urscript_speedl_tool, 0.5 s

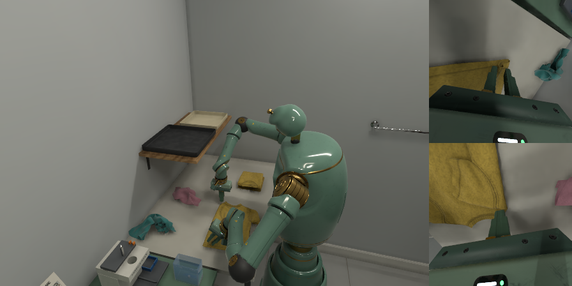R 11 951 1236, 1 100 0, -95 1 30, 0. L -46 979 951, -54 82 17, -79 -57 25, 16. Base. Camera 1010, -1 43 90, 100 3 0

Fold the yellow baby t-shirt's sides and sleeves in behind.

speedl(in_tool([0.000, 0.000, 0.000, 0.00, 0.00, 0.00]), a=5) # right
rq_move(255) # right
speedl(in_tool([-0.001, -0.004, -0.041, 0.02, 0.00, 0.00]), a=5) # left
rq_move(217) # left
set_base([0.000, 0.000, 0.000])
